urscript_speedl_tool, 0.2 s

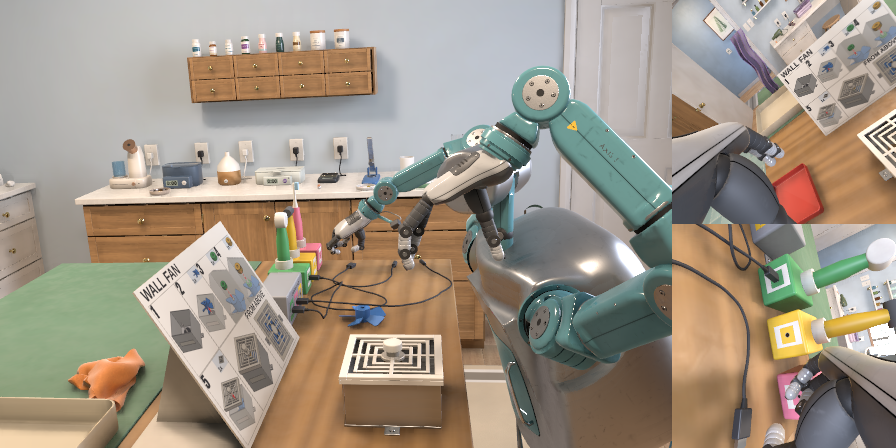R -3 536 1774, -14 89 42, -95 0 -32, 19, tips 17 23 107, 17 71 108, 6 43 74. L 138 255 811, -1 100 0, 100 1 4, 96, tips 15 12 123, 21 -106 124, 4 -106 125. Base. Camera 580, -1 25 97, 100 5 0

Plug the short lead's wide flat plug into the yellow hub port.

speedl(in_tool([-0.001, -0.014, -0.004, 0.47, 0.14, 0.92]), a=5) # right
rq_move(205) # right
set_thumb([0.000, 0.000, 0.000]) # right
set_index([0.000, 0.000, 0.000]) # right
set_middle([0.000, 0.000, 0.000]) # right
speedl(in_tool([0.000, 0.000, 0.000, 0.00, 0.00, 0.00]), a=5) # left
rq_move(0) # left
set_thumb([0.000, 0.000, 0.000]) # left
set_index([0.000, 0.000, 0.000]) # left
set_middle([0.000, 0.000, 0.000]) # left
set_base([0.000, 0.000, 0.00])
